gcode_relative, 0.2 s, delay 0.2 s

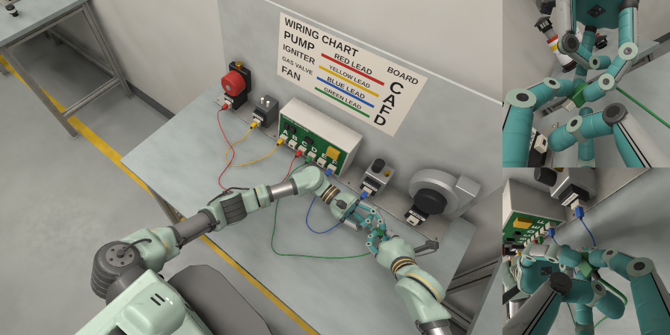R 614 -160 1031, 57 52 -63, -51 -38 -77, 22, tips 0 28 102, 13 4 145, -14 4 145. L 613 -146 1020, -1 -100 -3, -100 1 2, 35, tips 0 -28 103, 21 -12 147, -21 -12 147. Base. Camera 155 -128 1896, 35 39 -85, 71 -71 -3

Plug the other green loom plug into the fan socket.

T1 G91 G1 X0.3 Y-1.1 Z-0.9 A-0.2 B-0.1 C-0.2 S6.5
T2 G91 G1 X-0.7 Y36.6 Z0.0 A0.0 B0.0 C0.0 S35.3
